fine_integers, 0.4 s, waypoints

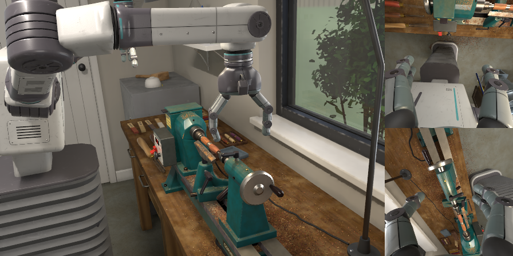R 490 -530 382, 0 0 -100, -96 28 0, 95, tips 0 -57 146, 12 55 147, -12 55 147. L 334 -63 506, 0 0 -100, 0 -100 0, 126, tips 0 75 145, 12 -74 147, -12 -74 147. Camera 166 -1223 660, 28 90 -33, 95 -32 -8
48972,-52980,38168,18855,-25105,-29,9453,0,-5687,14577,1151,5476,14665,-1152,5476,14665,33379,-6278,50642,-31396,8,28,12610,0,7516,14544,1152,-7410,14652,-1151,-7410,14652

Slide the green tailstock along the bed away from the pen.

49580,-52956,34912,21881,-22520,-41,8552,0,-5268,14576,1151,4901,14667,-1152,4901,14667,33361,-6269,50649,-31407,8,16,12610,0,7516,14543,1151,-7410,14652,-1152,-7410,14652
